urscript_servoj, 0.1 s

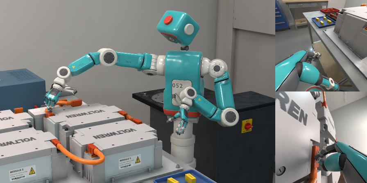R joints -53 128 -18 44 33 34 95, 366 -504 997, 8 -28 -96, 100 2 7, 0, tips 8 32 79, 14 29 79, 4 35 81, -7 28 37, -14 28 33. L joints 18 21 -65 143 -16 -104 128, 241 -6 926, 34 -66 -67, -69 -66 29, 63, tips 10 8 81, 14 -69 82, 3 -70 83, -8 -70 80, -19 -69 68. Torso joints 385. Camera 2035 299 1588, -93 -24 -27, -25 97 0
servoj([-0.9258, 2.2305, -0.3188, 0.7764, 0.5779, 0.5957, 1.6514]) # right
rq_move(255) # right
set_thumb([0.008, 0.032, 0.079]) # right
set_index([0.014, 0.029, 0.079]) # right
set_middle([0.004, 0.035, 0.081]) # right
set_ring([-0.007, 0.028, 0.037]) # right
set_little([-0.014, 0.028, 0.033]) # right
servoj([0.3133, 0.3731, -1.1403, 2.4980, -0.2817, -1.8151, 2.2299]) # left
rq_move(0) # left
set_thumb([0.010, 0.008, 0.081]) # left
set_index([0.014, -0.069, 0.082]) # left
set_middle([0.003, -0.070, 0.083]) # left
set_ring([-0.008, -0.070, 0.080]) # left
set_little([-0.019, -0.069, 0.068]) # left
set_torso([0.385])

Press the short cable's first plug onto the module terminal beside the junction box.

servoj([-0.8671, 2.2403, -0.3549, 0.8229, 0.5635, 0.5868, 1.6548]) # right
set_thumb([0.011, 0.034, 0.079]) # right
set_index([0.015, 0.034, 0.082]) # right
set_middle([0.004, 0.033, 0.081]) # right
set_ring([-0.007, 0.028, 0.038]) # right
set_little([-0.014, 0.027, 0.034]) # right
servoj([0.3129, 0.3770, -1.1370, 2.5029, -0.2786, -1.8151, 2.2295]) # left
